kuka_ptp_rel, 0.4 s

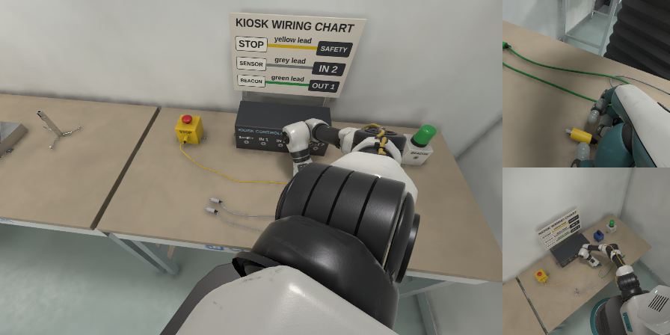R joints -18 60 54 -108 102 33, 73 -551 15, -37 -20 -91, -48 87 0, 15, tips 17 25 106, 17 68 108, 6 43 74, -10 40 66, -21 39 59. Torso joints 433. Base. Head -57 53. Camera 31 -69 727, 33 -50 -80, -84 -55 0

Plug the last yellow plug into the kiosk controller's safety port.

PTP_REL {A1 2.32, A2 -2.17, A3 -3.25, A4 -3.32, A5 -0.51, A6 -2.02}
